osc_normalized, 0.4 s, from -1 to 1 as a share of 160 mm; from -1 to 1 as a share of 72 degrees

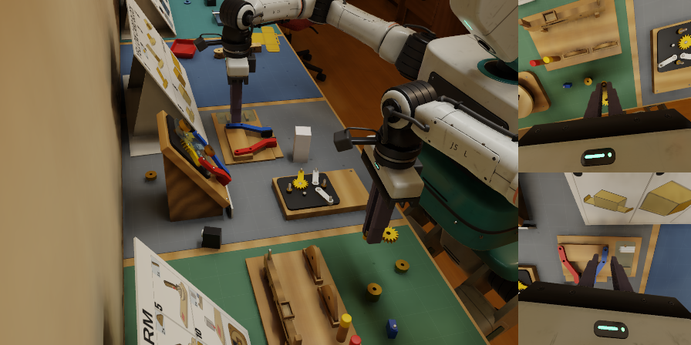R 433 -417 62, 0 0 -100, -27 -96 0, 30. L 360 93 110, 0 1 -100, -23 -97 -1, 12. Base. Camera 780 531 700, -31 -71 -64, -93 37 5

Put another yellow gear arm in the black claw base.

[0.000, 0.000, 0.000, 0.000, 0.000, 0.000, 0.54, 0.038, -0.179, 0.005, -0.001, 0.000, 0.229, 1.00, 0.000, 0.000, 0.000]
